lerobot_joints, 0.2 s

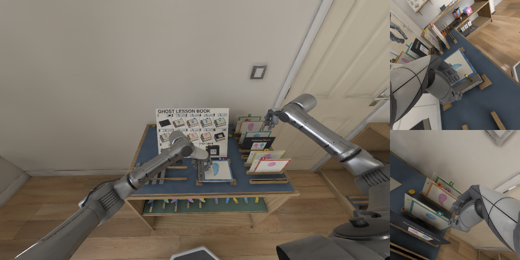R joints 17 66 -10 101 50 -68 32, 628 -567 977, 0 0 -100, 98 -19 0, 18, tips 16 33 134, 25 68 136, 6 68 135, -11 68 132. L joints 44 12 -53 96 61 -74 -29, 518 -134 840, 1 0 -100, 18 98 0, 30, tips 15 -28 134, 26 -74 136, 7 -74 135, -11 -43 71. Torso joints 763. Base. Head -12 41. Camera 138 -20 1469, 73 -15 -67, -20 -98 0
{"right_j1.pos": 16.8, "right_j2.pos": 66.3, "right_j3.pos": -10.1, "right_j4.pos": 101.0, "right_j5.pos": 50.2, "right_j6.pos": -68.5, "right_j7.pos": 32.0, "right_grip.pos": 18, "right_thumb_x.pos": 15.7, "right_thumb_y.pos": 33.3, "right_thumb_z.pos": 134.0, "right_index_x.pos": 24.7, "right_index_y.pos": 67.6, "right_index_z.pos": 135.5, "right_middle_x.pos": 6.4, "right_middle_y.pos": 67.9, "right_middle_z.pos": 135.2, "right_ring_x.pos": -11.2, "right_ring_y.pos": 68.2, "right_ring_z.pos": 131.5, "left_j1.pos": 43.7, "left_j2.pos": 11.6, "left_j3.pos": -52.5, "left_j4.pos": 95.8, "left_j5.pos": 61.3, "left_j6.pos": -74.1, "left_j7.pos": -29.5, "left_grip.pos": 29, "left_thumb_x.pos": 14.8, "left_thumb_y.pos": -27.5, "left_thumb_z.pos": 134.1, "left_index_x.pos": 25.9, "left_index_y.pos": -74.2, "left_index_z.pos": 135.7, "left_middle_x.pos": 7.3, "left_middle_y.pos": -74.2, "left_middle_z.pos": 135.1, "left_ring_x.pos": -10.9, "left_ring_y.pos": -43.3, "left_ring_z.pos": 70.8, "t1.pos": 763.3, "forward.pos": 0.0, "left.pos": 0.0, "turn_left.pos": 0.0, "pan.pos": -11.8, "tilt.pos": 41.5}

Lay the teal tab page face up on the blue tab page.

{"right_j1.pos": 16.8, "right_j2.pos": 66.3, "right_j3.pos": -10.1, "right_j4.pos": 101.0, "right_j5.pos": 50.2, "right_j6.pos": -68.5, "right_j7.pos": 32.0, "right_grip.pos": 18, "right_thumb_x.pos": 15.4, "right_thumb_y.pos": 33.2, "right_thumb_z.pos": 134.0, "right_index_x.pos": 24.7, "right_index_y.pos": 67.8, "right_index_z.pos": 135.6, "right_middle_x.pos": 6.4, "right_middle_y.pos": 67.8, "right_middle_z.pos": 135.6, "right_ring_x.pos": -11.2, "right_ring_y.pos": 68.1, "right_ring_z.pos": 131.5, "left_j1.pos": 43.8, "left_j2.pos": 11.6, "left_j3.pos": -52.4, "left_j4.pos": 96.0, "left_j5.pos": 61.4, "left_j6.pos": -74.3, "left_j7.pos": -29.3, "left_grip.pos": 29, "left_thumb_x.pos": 14.9, "left_thumb_y.pos": -27.4, "left_thumb_z.pos": 134.1, "left_index_x.pos": 25.9, "left_index_y.pos": -74.1, "left_index_z.pos": 135.7, "left_middle_x.pos": 7.3, "left_middle_y.pos": -73.7, "left_middle_z.pos": 135.6, "left_ring_x.pos": -10.9, "left_ring_y.pos": -43.7, "left_ring_z.pos": 70.5, "t1.pos": 763.3, "forward.pos": 0.0, "left.pos": 0.0, "turn_left.pos": 0.0, "pan.pos": -11.8, "tilt.pos": 41.5}
